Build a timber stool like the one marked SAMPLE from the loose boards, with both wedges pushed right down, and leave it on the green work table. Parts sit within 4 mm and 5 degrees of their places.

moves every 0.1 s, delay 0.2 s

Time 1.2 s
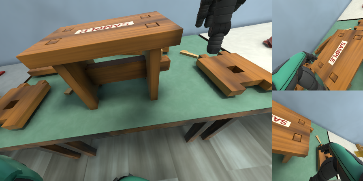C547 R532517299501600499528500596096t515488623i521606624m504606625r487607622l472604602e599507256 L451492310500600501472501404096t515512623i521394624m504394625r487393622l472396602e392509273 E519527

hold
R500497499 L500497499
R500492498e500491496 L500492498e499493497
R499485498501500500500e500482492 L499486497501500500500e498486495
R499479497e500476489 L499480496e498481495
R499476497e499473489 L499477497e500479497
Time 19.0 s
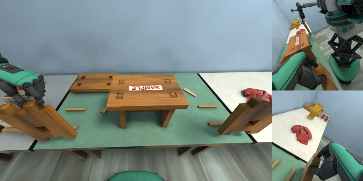C544 R632564307501599513600499505013t516527624i516565625m507545562r490543556l478542551e632534219 L419563298503596473400502496013t518474625i515436625m507455563r490457556l478459551e376532234 E500539

B511487515
B521475527
L505497504t503464485i506533485 B528467536
R507503505 B530465538
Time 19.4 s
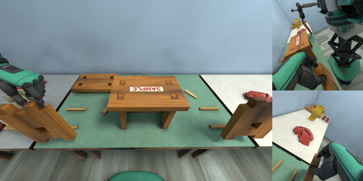C544 R633563307501599514600498505013t516527624i515565625m507545562r490543556l478542551e633534218 L420563298503596474400502496013t518474625i515436625m507455563r490457556l478459551e377532236 E500539

B526469533
B517479523
hold
hold
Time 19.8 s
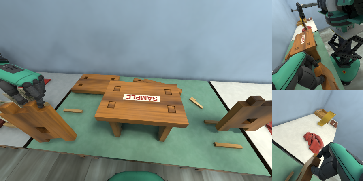C545 R632565307500599512600499505013t518527624i515565625m507545562r490543556l478542551e630534218 L419562298502596473400501496013t515474625i516436625m507455563r490457556l478459551e374532232 E500539

R495493494t500535485i506469486
hold
hold
hold
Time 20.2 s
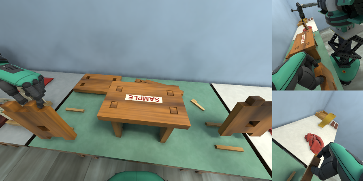C544 R633563307501599513600498505013t516527624i515565625m507545562r490543556l478542551e634534221 L419563298503596473400502496013t514474625i516436625m507455563r490457556l478459551e377532235 E500539

hold
hold
Lt508464485
hold
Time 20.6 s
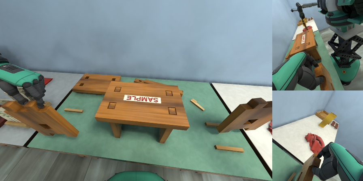C544 R632564307501599513600499505013t513527624i515565625m507545562r490543556l478542551e632534219 L419563298503596473400502496013t513474624i516436625m507455563r490457556l478459551e376532234 E500539

R501499500500500500500 L502498502500499500500
R501499500t507535485 L505498508500497500500
L509499516501493501500
L514498527502488502500
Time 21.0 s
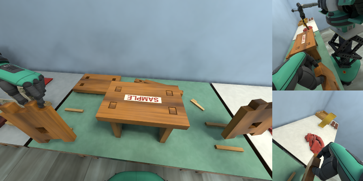C544 R632564307501599513600498505013t513527624i515565625m507545562r490543556l478542551e632534220 L420563299504596473400502495013t516474625i516436625m507455563r490457556l478459551e376532234 E500539

L519497535502484502500
L522497540502482502500
L524497542503481503500
L524497543503481503500
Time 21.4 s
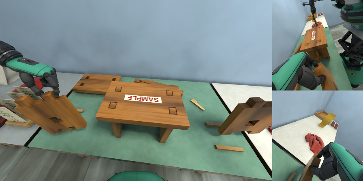C544 R632564307501599513600498505013t515526624i515565625m507545562r490543556l478542551e632534219 L428563314508597476404501472013t516474625i516436625m507455563r490457556l478459551e378537244 E500539

L524497543503481503500
L524498543503481502500
L524497542503481502500e513503527
L523499540503481503500
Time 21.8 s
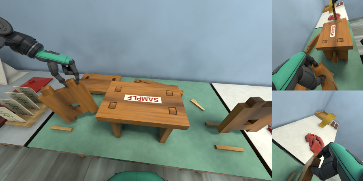C544 R632564307501599513600498505013t516526624i515565625m507545562r490543556l478542551e632534219 L438562333511598482416499446013t516474625i516436625m507455563r490457556l478459551e383542257 E500539

L520502536503483503500
L514509526503488502500
L508514515502493501500
L503514505
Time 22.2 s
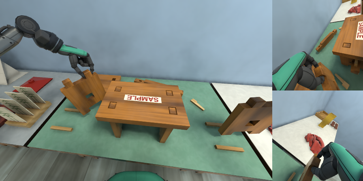C545 R632564307501599513600498505013t515526624i515565625m507545562r490543556l478542551e632534219 L446565349512599488430499428013t517474625i516436625m507455563r490457556l478459551e388543267 E500539

L500509500
L499504498
hold
hold
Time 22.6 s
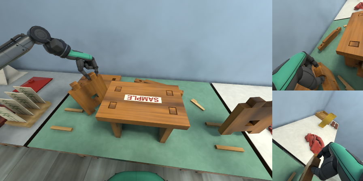C544 R632564307501599513600498505013t515526624i515565625m507545562r490543556l478542551e632534219 L447570351512599489432500426013t517474625i516436625m507455563r490457556l478459551e388545267 E500539

L499500502498500502500
L499503503497500503500
L500506504496500504500
L501508504495500505500
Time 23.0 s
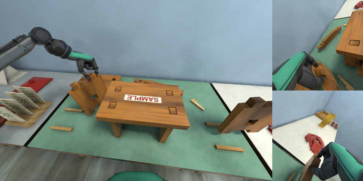C544 R632564307501599513600498505013t516526624i515565625m507545562r490543556l478542551e632534219 L447571351511599488432498426013t517474625i516436625m507455563r490457556l478459551e388545267 E500539

L502508502496500504500
L502505499
L502502497
L502500496
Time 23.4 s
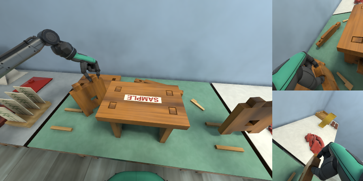C545 R632564307501599513600498505013t515526624i515565625m507545562r490543556l478542551e632534219 L447575352506598483433491427013t517474625i516436625m507455563r490457556l478459551e391546271 E500539

hold
hold
Rt504536484i506469487
hold
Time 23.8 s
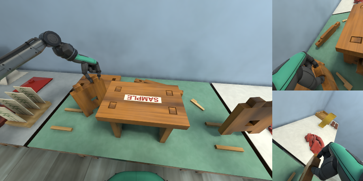C544 R632564307501599513600498505013t515526624i515565625m507545562r490543556l478542551e632534219 L448575352506598483433491427013t517474625i516436625m507455563r490457556l478459551e391546271 E500539

Lt503472490i504525490
Lt501490498i501509498
Lt499500500i499500500
L500498499t499501500i497499500
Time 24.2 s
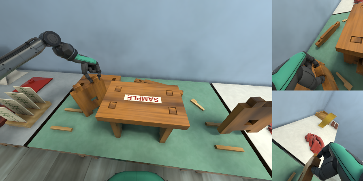C544 R632564307501599513600498505013t515527624i515565625m507545562r490543556l478542551e632534219 L448576352506598483433491427014t519475625i521436626m507455563r490457556l478459551e391546271 E500539

Lt501501500i499499500
Lt501502499i499498499
L499499500t500505499i499495499m500500502r500501501l500501501
L499495500t498508499i498489499m500501506r500500503l500501504
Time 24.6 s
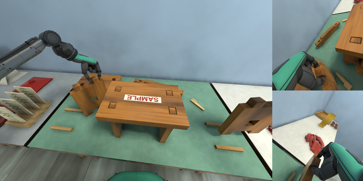C544 R632564307501599513600498505013t515527624i515565625m507545562r490543556l478542551e632534220 L448575352506598482433491427017t518477625i517433626m507455563r490457556l478459551e391546271 E500539

L500489500t498511500i498486500m500502507r500501504l500501503
R498498501500499501500 L502481500500499500500t498511500i499487500m500501507r500502507l501501506
R495498503500498501500 L505474502m500500505
R488497510501494501500 L515474507500497501500i500497500r500501505l501501504e511489515
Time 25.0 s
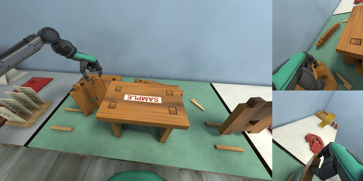C544 R632564307501599513600498505013t515527624i515565625m507545562r490543556l478542551e632534219 L448572352506598482433491426033t516487624i515420625m507457569r490458560l478460555e392545272 E500539

R479496518502489502500 L526480512500495501500t500501500m500499502r500500502e516490519
R471496525502485503500 L537490517501494501500e523493524
R466496530502482503500 L545499520501494501500e528497526
R465496533503481503500 L548506521501493501500e532499526
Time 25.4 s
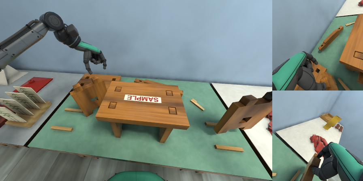C544 R626564313498599515599499517013t515527624i515565625m507545562r490543556l478542551e633534223 L456563356506598483437490423041t515492624i515415625m507456574r490460565l479461559e396542278 E500539

R465497532503481504500 L547512521501493502500r500500501e534500524
R465496532503482504500 L547514521502494501500e535500522
R465496531503482503500 L547516520502494501500
R464496532504481503500 L546517520502494501500
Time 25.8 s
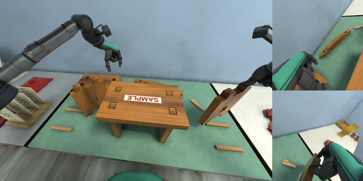C544 R610563327490598516590502544013t515527624i515565625m507545562r490543556l478542551e633532232 L477566366505598483445488417041t515492624i515415625m507456574r490460566l479461559e409541289 E500539

R465496532504481504500 L545517520502495501500
R466496531503482504500 L544516520501495501500
R469496528503483503500 L542514518501494501500
R477496521502487502500 L532510514502495501500
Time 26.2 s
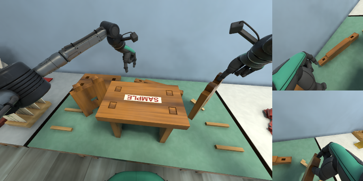C544 R592563342480597516572503569013t514527624i515565625m507545562r490543556l478542551e631531246 L499574376505599484453488412041t515492624i515415625m507456574r490460566l479461560e432541299 E500539

R485496513502492502500 L520505509
R492496506 L509502504
hold
hold
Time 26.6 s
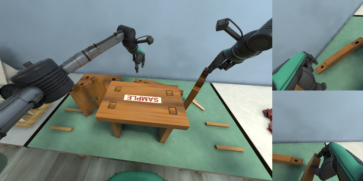C544 R584563349476596516562503578013t514527624i515565625m507545562r490543556l478542551e629531252 L509577381505599485457489410041t515492624i515415625m507456574r490460566l479461560e444540301 E500539

hold
hold
hold
R500497498499499501500
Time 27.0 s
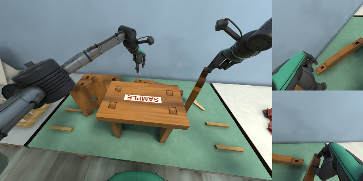C544 R584562349476596516562503578013t513527624i515566625m507545562r490543556l478542551e630531252 L509577381505599486457489410041t515492624i515415625m507456574r490460566l479461560e444540301 E500539

hold
hold
hold
R500498499 B501499499
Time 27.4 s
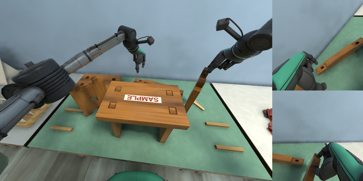C544 R585562349475596515561503579013t513527624i515566625m507545562r490543556l478542551e630531252 L509577381505599486457489410041t515492624i515415625m507456574r490460566l479461560e444540301 E500539

B505492495
B510480488
B514472483
B514475485
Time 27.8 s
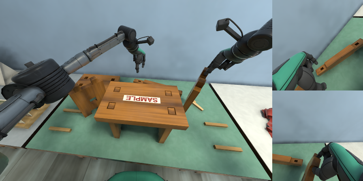C544 R585562349476596516561503579013t513527624i515566625m507545562r490543556l478542551e632531252 L510577381506599486457490410041t515492624i515415625m507456574r490460566l479461560e446540301 E500539

B508486491
hold
R488490493500500499500t509535485
hold
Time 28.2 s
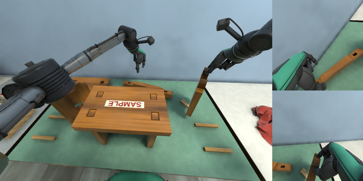C545 R584564348474595515561504579013t511527624i515566625m507545562r490543556l478542551e626531250 L509578380504599485457488411041t515492624i515415625m507456574r490460566l479461560e441540299 E500539

hold
R506502503t510536484i506469487
L503501501
hold
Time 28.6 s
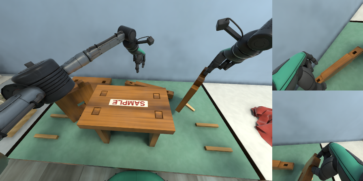C544 R585562348475596515562503579013t517527624i515565625m507545562r490543556l478542551e629531251 L509577381505599486457489410041t515492624i515415625m507456574r490460566l479461560e444540300 E500539

hold
hold
L504505499
Rt505536484 L509513499500499500500
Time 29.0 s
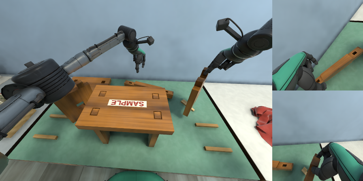C544 R585562349476596515561503579013t516527624i515566625m507545562r490543556l478542551e630531252 L509577381505599486457489410041t515492624i515415625m507456574r490460566l479461560e444540301 E500539

L515524499500497500500
L520531498501496500500
L523537496501496501500
L522539496501496501500
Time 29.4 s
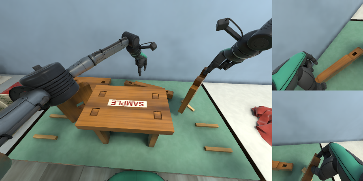C545 R585562348475596515562503579013t516527624i515566625m507545562r490543556l478542551e630531251 L514585381505599486460489409041t515492624i515415625m507456574r490460566l479461560e446542300 E500539

L518537497501496500500
L513532498e514508497
L507522499501499500500e509502499
L502512500e504500499
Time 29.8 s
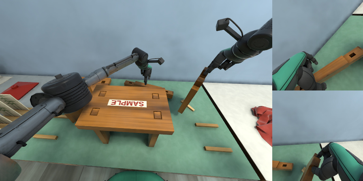C544 R585562348475596515562503579013t516527624i515566625m507545562r490543556l478542551e630531252 L523601380505599486465489407041t515492624i515415625m507456574r490460566l479461560e455549299 E500539

L500505499
hold
hold
hold
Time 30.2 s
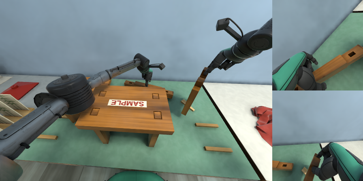C544 R585562348475596515561503579013t515527624i515566625m507545562r490543556l478542551e630531252 L524607380505599487466489407041t515492624i515415625m507456574r490460566l479461560e458550299 E500539

R500498499
hold
hold
L501499500
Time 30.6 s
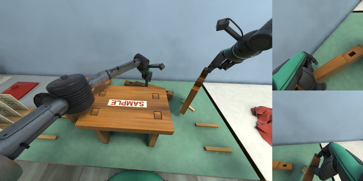C544 R585562348475596515562503579013t515527624i515566625m507545562r490543556l478542551e630531251 L524607380505599487466490407041t515492624i515415625m507456574r490460566l479461560e458550299 E500539

hold
L500499499
hold
L499499499
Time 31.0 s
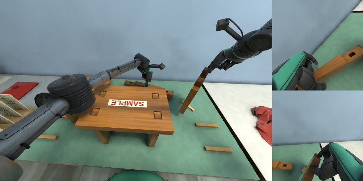C544 R585562348475596515562503579013t515527624i515566625m507545562r490543556l478542551e630531251 L524607380505599487466489407041t515492624i515415625m507456574r490460566l479461560e458550299 E500539

L499501500
L498505501500499500500
L497510501e502500500
L497516502e504501499
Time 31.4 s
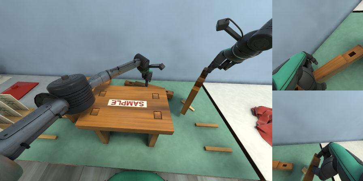C544 R585562348475596515562503579013t515527624i515566625m507545562r490543556l478542551e630531252 L524607380505599487466489407041t515492624i515415625m507456574r490460566l479461560e458550299 E500539

L497516502e505504498
L499513500
L500507499
hold
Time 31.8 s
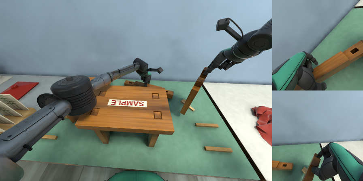C545 R585562348475596515562503579013t515527624i515566625m507545562r490543556l478542551e630531251 L523614381505599487466489406041t515492624i515415625m507456574r490460566l479461560e460551298 E500539

L499500500
hold
hold
Lt500495500i500505500
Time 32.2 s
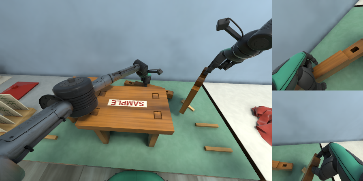C544 R585562348475596515562503579013t515527624i515566625m507545562r490543556l478542551e630531251 L523615381505599487467489406041t515492624i515415625m507456574r490460566l479461560e461552298 E500539

hold
Rt505536484 Lt500495500i500505500
Lt500496500i500505500
Lt500496500i500505500
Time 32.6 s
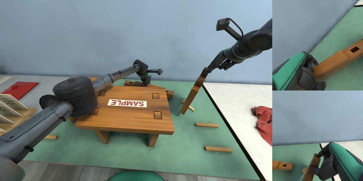C544 R585562348475596515562503579013t515527624i515566625m507545562r490543556l478542551e630531251 L523615381505599487466489406034t515488624i515420625m507456574r490460566l479461560e461552298 E500539

Lt500497500i500505500
Lt500496500i500505500
Lt500496500i500505500
Lt500496500i500505500
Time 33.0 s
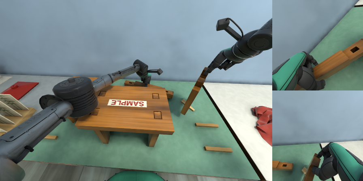C544 R585562348475596515562503579013t515527624i515566625m507545562r490543556l478542551e630531251 L523615381505599487466489406028t515484624i515425625m507456574r490460566l479461560e461552298 E500539

Lt500496500i499500500
Lt500496500i500499500
Lt500496500
Lt499496500
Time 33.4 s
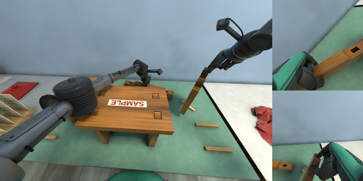C545 R585562348475596515562503579013t515527624i515566625m507545562r490543556l478542551e630531251 L523615381505599487466489406022t515479624i515427626m507456574r490460566l479461560e461552298 E500539

Lt500496500
L500496499t500494499i500508499r500500499
L500491500t501481495i502521495m500500497r500500497l500499498
R498497501 L498483500500499499500t503470489i505532489l501500497
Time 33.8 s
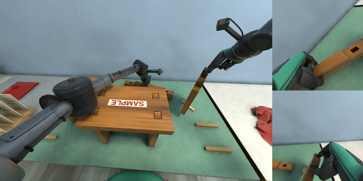C544 R585562348475596515562503579013t515527624i515566625m507545562r490543556l478542551e630531252 L523615381505599487466489406019t515476625i515427626m507456574r490460566l479461560e461552298 E500539

R494497503500498501500 L495474499t503467487i505534487m500500497r500500497l501500497
R485497509500494501500 L486470496500499500500t503466487i504535486m500500497r500500497l501499497
R474498518501489502500 L474470494500497500500t504467487m500500497r500500497l501500498
R465498527501485502500 L464474493500495500500t510468487i500536485m500500497r500500497l500500498e455489502
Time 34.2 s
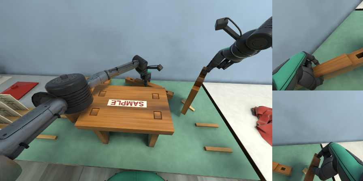C545 R583562350474596515560503580013t514527624i515566625m507545562r490543556l478542551e629531252 L521608380506599487467490406015t513473624i522429626m507456571r490460563l479461556e457549299 E500539

R459498532502483503500 L459477492499495500500t512467487i505535486m500500497r500500497l500500498e454489498
R458499533502483503500 L458479491499495500500e456491495
R459500532502483503500 L460481491499495499500t503466486i506534486m500500497r500499498l500499498e460493493
R466504527502485503500 L469487491499496500500e470495493
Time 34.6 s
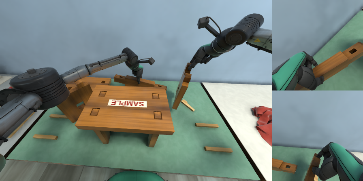C545 R567563362469594510540503592013t513527624i515566625m507545562r490543556l478542551e625531264 L506598377506599488474490404016t518474624i514430625m507456567r490460559l479460553e439545299 E500539

R477512518502490502500 L482497492499497500500e483499495
R488516509501495502500 L495505494t500467487m500499498r500499499l500499499e493503497
R496513503501498501500 L502508497e500504499
R500508499 L504505498e502502500
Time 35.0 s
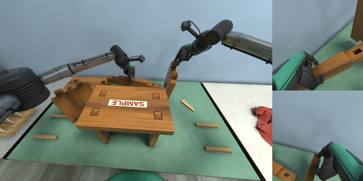C545 R553568372464593506521502598013t514527624i515566625m507545562r490543556l478542551e617533276 L495596374507599487479489403015t514473624i519429626m507456564r490459557l478459552e425544296 E500539

R501501498 Lt507467487i502535485r499499499
L500498498
R500497498
hold
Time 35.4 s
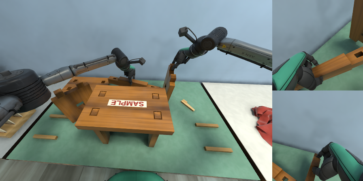C545 R553571372464593506521501598013t513527624i515566625m507545562r490543556l478542551e616533276 L496598374507599487479489403016t513473624i515429625m507455563r490458557l478459551e426545296 E500539

hold
hold
hold
Lt500466486i506534486r500499499
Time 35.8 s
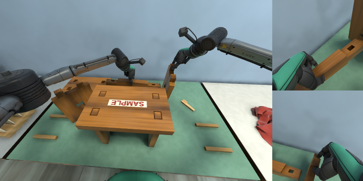C545 R553571372464593506521501598013t513527624i515566625m507545562r490543556l478542551e617534276 L496598373507599487479489403016t519474624i514430625m507455563r490458556l478459551e426545296 E500539

hold
Rt508536484
R500497498499500500500
hold
